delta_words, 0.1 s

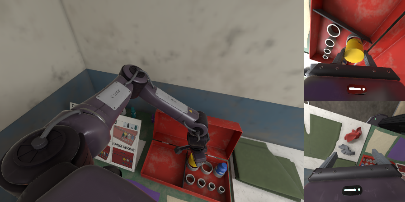R 438 357 -129, 0 100 0, -100 0 -4, 110. L 223 677 298, 20 98 3, -12 -1 99, 57. Base. Head 43 43. Camera 769, 0 68 73, 100 0 0

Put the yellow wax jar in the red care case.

R right 0 tipaway 0 L right 1 down 4 near 1 tipaway 0 close 13 B500500500 E500501
